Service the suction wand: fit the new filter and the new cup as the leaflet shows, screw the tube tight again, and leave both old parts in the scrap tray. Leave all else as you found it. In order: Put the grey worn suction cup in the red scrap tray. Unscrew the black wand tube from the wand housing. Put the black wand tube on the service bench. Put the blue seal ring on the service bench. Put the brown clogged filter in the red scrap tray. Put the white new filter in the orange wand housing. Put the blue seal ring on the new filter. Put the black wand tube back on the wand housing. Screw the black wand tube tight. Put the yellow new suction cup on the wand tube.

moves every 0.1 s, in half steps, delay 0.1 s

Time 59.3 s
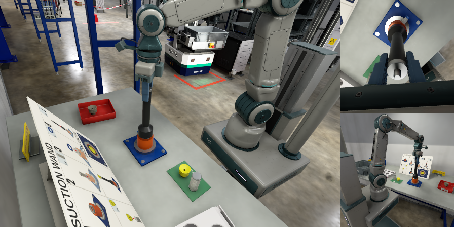C536 R487579383500600500514500599028e570497398

R498496498500490500500
R498496498500492500500
R500500498500492500500
R500500498500490500500
R500498500498490500500
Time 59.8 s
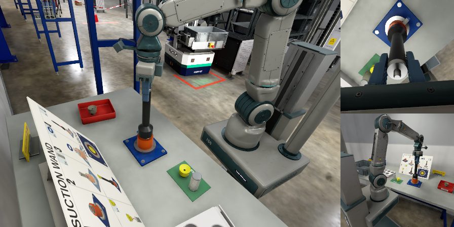C536 R487579383500600501505499600028e570497398

R500498500498490500500
R500498500498492500500
R500498498500490500500
R500500498500490500500
R500502500498490500500e496500516
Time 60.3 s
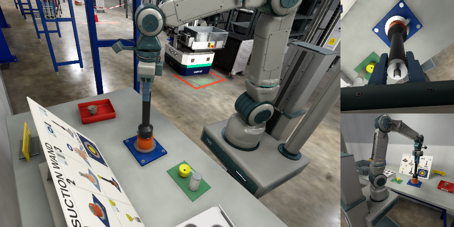C536 R487578383500600501496499600028e570497398

R500502500498490500500e493502528
R500498502498490500500e495502534
R500498500498490500500e495502534
R500498498498488500500e491502538
R500496500498486500500e489504544
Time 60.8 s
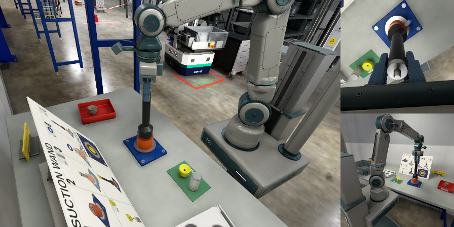C536 R487579383500600501487499599028e569498404

R500496500498484500500e491506544
R500496498498484500500e491508542
R500498498498484500500e489508540
R500498500498484500500e489508540
R500498500498484500500e487510538
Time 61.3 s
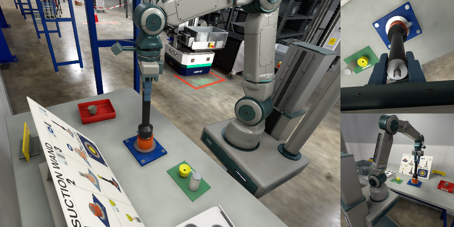C536 R487578383500600500473500596028e566499415

R500498498500484500500e487512538
R500500498500484500500e485512538
R500500500500484500500e485514538
R500498500498488500500e489510530
R500498500
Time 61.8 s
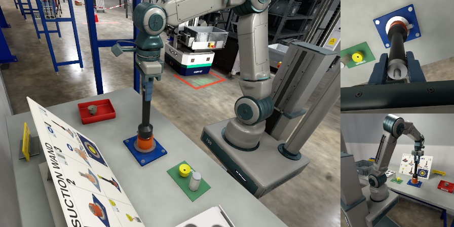C536 R487578383500600500459500591028e562502425

hold
hold
R500498500500500500500
R502486500e498506512
R502474500e495510524
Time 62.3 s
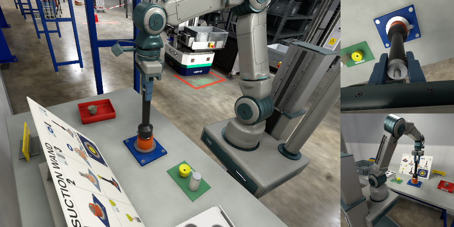C536 R487578383500600500458500591028e561503427

R500466502e493512528
R500464504500504500500e491512528
R500468516500516500500e495512532
R501474532500530500500e499514540
R502488560500538500500e511514544
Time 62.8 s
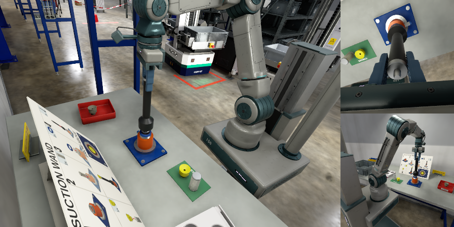C536 R487570385500600500465500594028e560506434

R503500584500540500500
R503512598500540500500
R503522600500540500500
R503534598500540498500
R503542596500540498500
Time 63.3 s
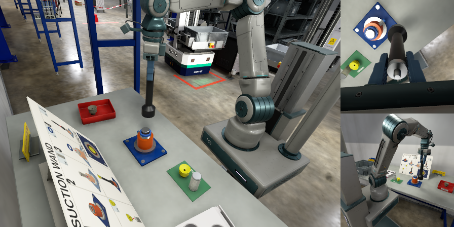C536 R488572408500600500501500600028e568507443

R503552588500540500500
R502560580500538500500
R502572562502538500500
R501578540502536500500
R501564518500522500500
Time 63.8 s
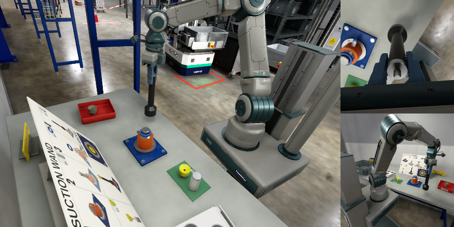C536 R488589429500600500536500593028e572509449

R500544504500508500500
R500530500
R500522498
hold
R502504500
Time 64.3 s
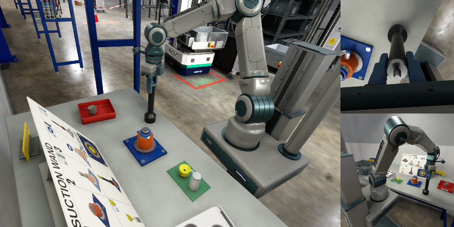C536 R488599430500600500543500590028e569511450

hold
hold
R500504500500500500538
hold
hold
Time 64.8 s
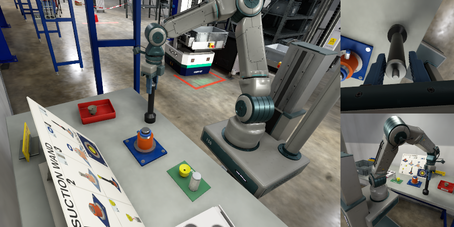C536 R488599430499600500543500590052e569511450

hold
hold
hold
R500484500
R500468500
R500456500
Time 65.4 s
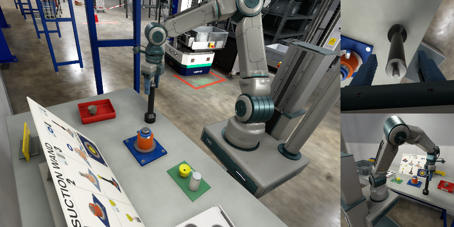C536 R488597430500600500542500591066e569511450

R500452500
R500450500
R502450500
R506452492
R513458480
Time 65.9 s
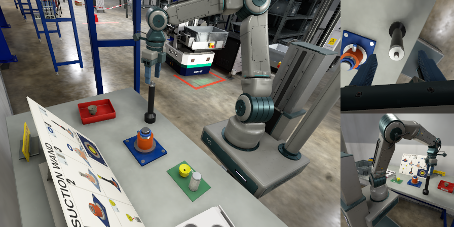C536 R488584430499600500543500591066e573508447

R527476457
R536498439
R536524423
R529542415
R517554411
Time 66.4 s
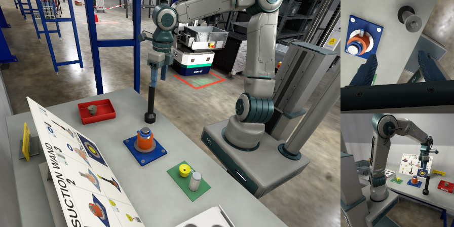C536 R496584415500600501543500590066e578503439

R503560414
R487564416498500498500
R476566421
R466566427
R462564433
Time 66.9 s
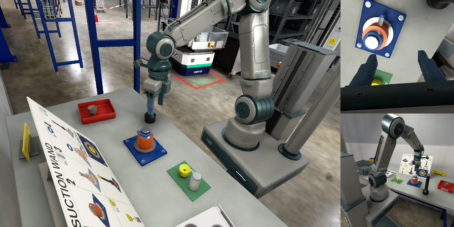C536 R494600393501600500543500590066e566503432

R464554447
R473542465
R485522482
hold
hold
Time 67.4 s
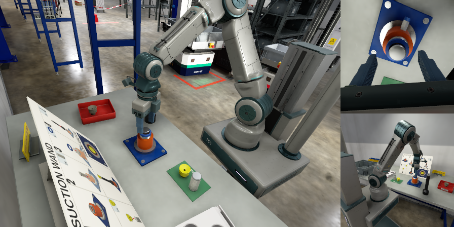C536 R487611383500600500543500590066e548510431

hold
R500516500
R498532500
R498536500
R500528500
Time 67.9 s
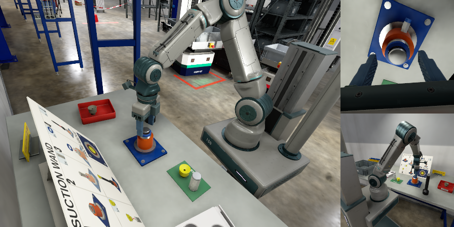C536 R487615383500600500543500591066e546511431

R500516500
hold
hold
R500500502500500500475
hold
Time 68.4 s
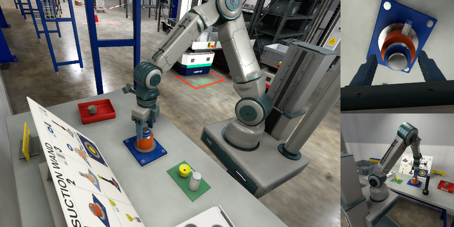C536 R487618383500600500543500590066e544512431

R500500500
R502500500500500500496
hold
R500500500
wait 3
R500486500
R500474500
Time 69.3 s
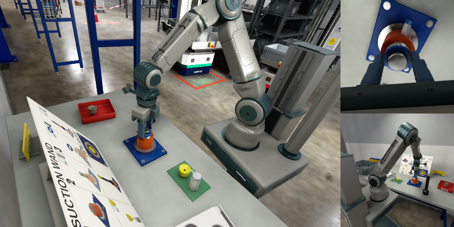C536 R487618384500600500543500591043e544512431

R500466500
R500466498
R504468486
R511476466
R520492437
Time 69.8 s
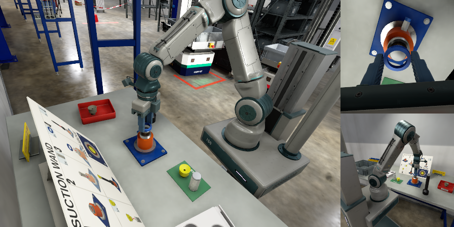C536 R487610383500600500543500590043e548510430

R525510415
R529528403
R531542403e453518455
R529556409500500500500
R526568421
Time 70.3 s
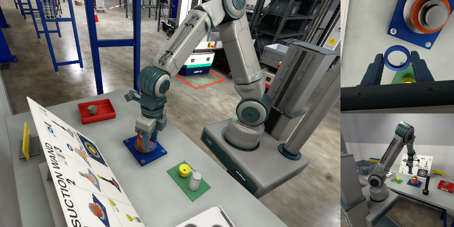C536 R494614361500600500543500590043e542510420

R518580439
R513586460
R507570482
R504548496
R502530500
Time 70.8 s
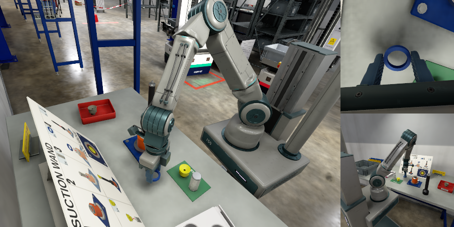C536 R498632347500600500543500590043e528519408

R500522500500500500500
R500512500
hold
hold
R500502502500500500522
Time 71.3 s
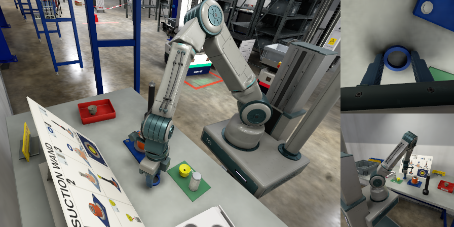C536 R499638347500600500543500590043e525521407

hold
hold
hold
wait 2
R498476500
R498450500
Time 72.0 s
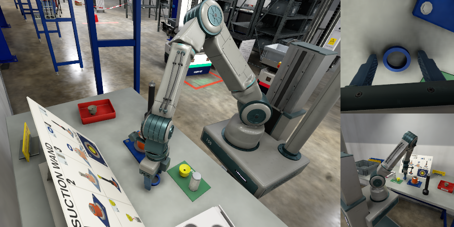C536 R499639347500600500543500590065e525521407

R498428506
R496418512e543468529
R491412526e547468537
R487414540
R482422559
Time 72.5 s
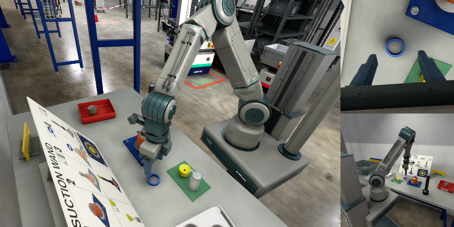C536 R498620350499600500542500591065e535513413

R478434571
R473450583
R471464589
R471484591
R475504587
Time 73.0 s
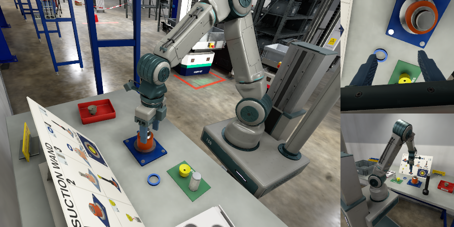C536 R492605369500600500543500591065e549507424

R480526565
R487540540
R495548518
R498546506
R500534500
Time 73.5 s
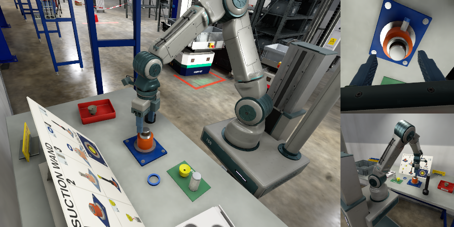C536 R487611384500600500542500591065e548510431

R500522500
R502512500
R500508500
hold
hold
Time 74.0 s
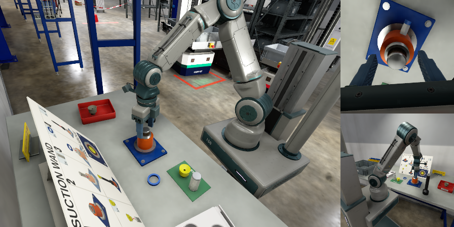C536 R487617384500600500543500591065e545512431

R500500500500500500460
R500500500500500500460
R500500500500500500460
R500500500500500500471
hold
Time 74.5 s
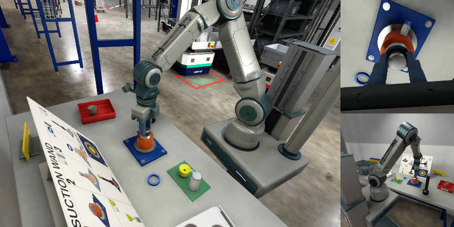C536 R487617384500600500543500591029e545512431

hold
R500474500
R500446500e528486501
R500428500
R498430502
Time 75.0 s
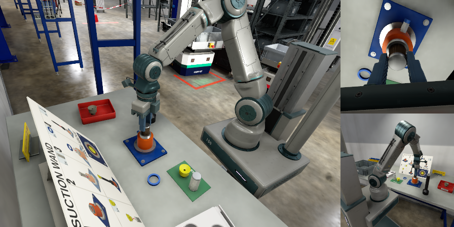C536 R487610384500600500543500591029e547510431

R488446512
R475470527
R453488545500500500500
R436498562
R426504570
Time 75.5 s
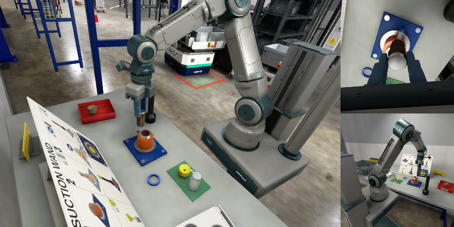C536 R480600391500600500542500591029e551509433

R422510574
R422512574
R424514576
R424516574e453552531
R424518574
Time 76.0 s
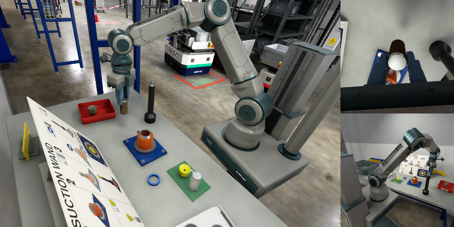C536 R460602410500600500543500591029e539520441

R424520574
R424520572
R426522570
R428522568
R442522558
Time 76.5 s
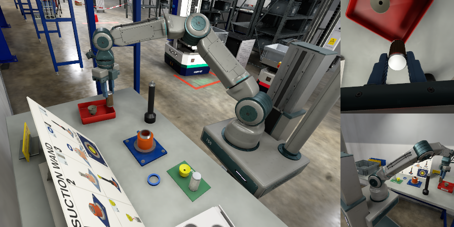C536 R440608430500600499543500590029e526535446

R457520541
R479512521
hold
hold
hold
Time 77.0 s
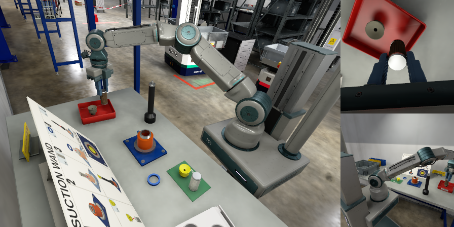C536 R432611437500600500543500591029e519545446

hold
hold
R500498498
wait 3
R500516500
R498534500
R500550500
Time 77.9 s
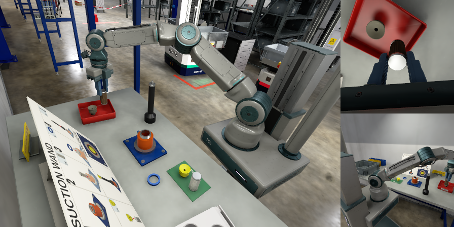C536 R432612437500600500543500591029e519545446

R500552500e494522512
R502546500e494520512
R500534500e496514508
R500518500
hold
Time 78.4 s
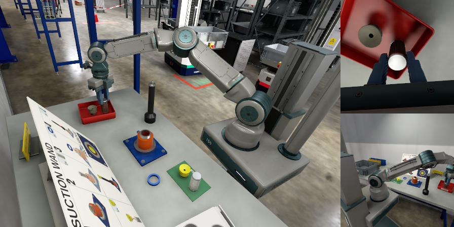C536 R432624437500600500543500591029e517549448

hold
R500506500500500500525
hold
hold
hold
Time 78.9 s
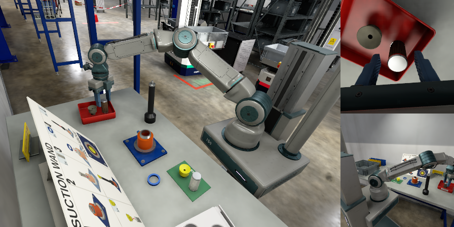C536 R432625437500600500543500591054e517550448

hold
hold
R500476500
R502454498500500500506
R514444488
R527448473
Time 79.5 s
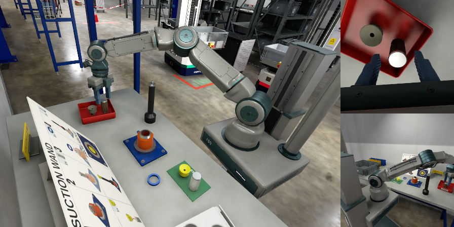C536 R432620436500600500543501590060e518547448

R549454452
R566464436
R578474426e552436496
R580480424e552442492
R582486423e550444484
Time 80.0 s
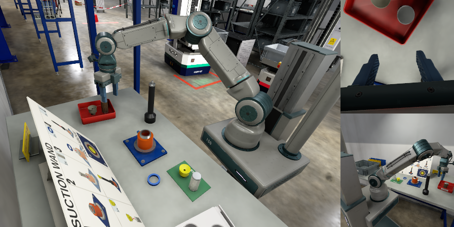C536 R446609423499600500543500591060e529532446

R582490421e545448479
R582494421e543450477
R582496423e541454473
R582498423e539458471
R582498421
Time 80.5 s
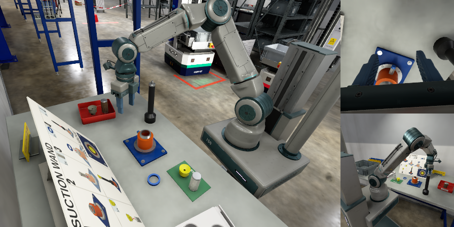C536 R465607405499600500543500590060e541518441

R580500424
R582502423
R582504421
R580504422
R580504422
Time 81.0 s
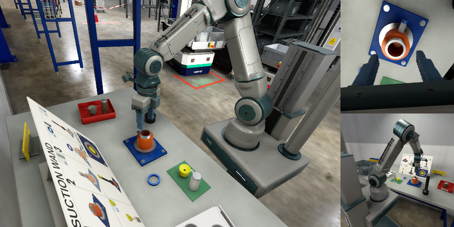C536 R489608383499600500543500590060e551508430

R582506423
R582508423
R580510424
R580512424
R580514424
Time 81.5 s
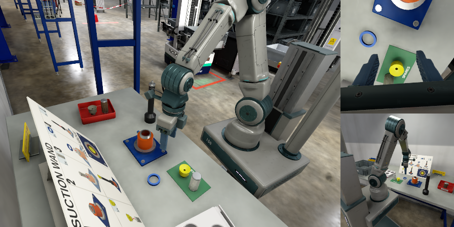C536 R510610363499600500543500590060e558502418

R580516424
R576520428
R562524442
R545524457
R523514477
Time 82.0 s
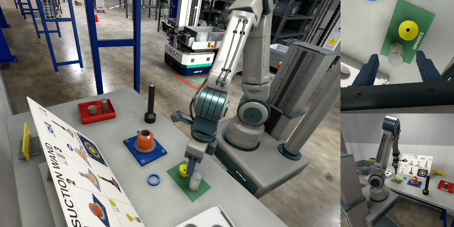C536 R530615344499600500543500591060e559501406

hold
R500500500
hold
R500504500
R498516504
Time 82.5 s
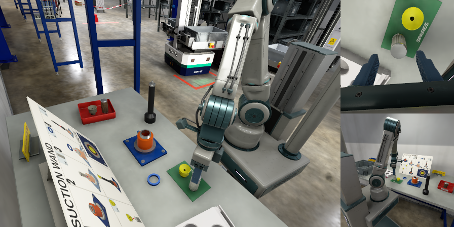C536 R533617341499600500543500590060e557501404

R496530508500500498500
R496534506
R500528502
R502518500
R500510500
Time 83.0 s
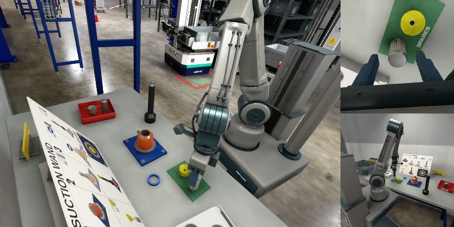C536 R533623342500600500543500590060e552503402

hold
hold
R500500500500500500460
R500500500500500500460
R500500500500500500460
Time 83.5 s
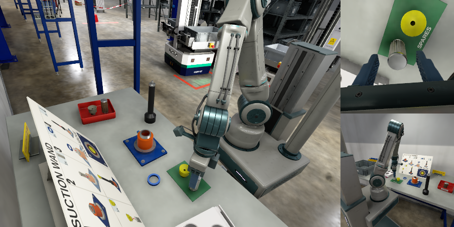C536 R533625342500600500543500590058e551504402

R500498500500500500470
hold
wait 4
R502502502
hold
hold
